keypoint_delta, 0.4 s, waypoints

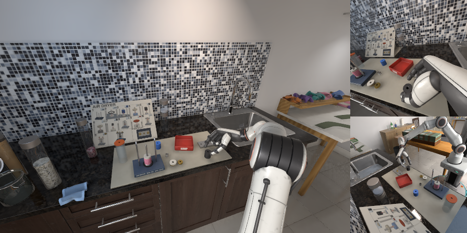R 201 557 666, -68 69 -22, -31 0 95, 27, tips 21 32 176, 21 101 178, 9 62 105, -14 57 94, -30 55 85. Camera 618, 0 46 89, 100 0 0

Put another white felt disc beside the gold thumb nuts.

R483351498502500500502500491t500500500i500499500m500500500r500500499l500500500
